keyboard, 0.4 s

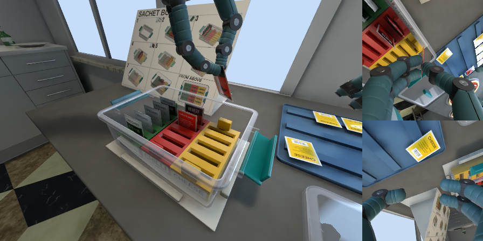R 260 91 188, -39 86 33, -81 -15 -56, 44, tips 0 -31 129, 12 31 131, -12 30 131. L 54 45 222, 40 91 -4, 88 -38 29, 0, tips 0 7 146, 12 -8 147, -12 -8 146. Base. Head 15 35. Camera 210, 0 58 82, 100 0 0

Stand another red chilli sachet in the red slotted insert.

R> d82 f28 s26 k11 e23 l4 z3 L> a36 s13 k5 q23 j16
